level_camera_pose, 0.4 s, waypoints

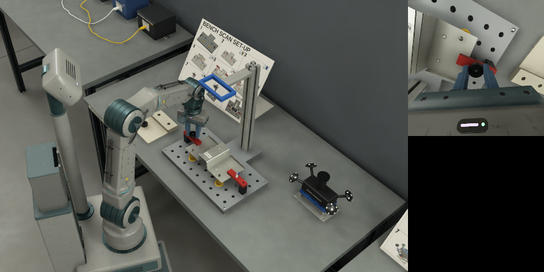R -21 1412 1434, 0 100 0, -93 0 37, 29. Base. Camera 1504, 1 70 71, 100 -2 0
R495853609500600500407500537029 B500500500

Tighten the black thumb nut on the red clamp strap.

R495853609500600500408500539043
